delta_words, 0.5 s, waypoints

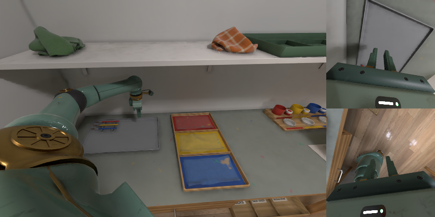R 408 487 -32, 4 100 4, 75 0 -66, 30. L -149 504 568, 0 100 -1, 16 -1 -99, 20. Base. Head 41 39. Camera 629, 0 63 78, 100 0 0

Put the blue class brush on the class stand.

R right 0 L right 0 B459544500
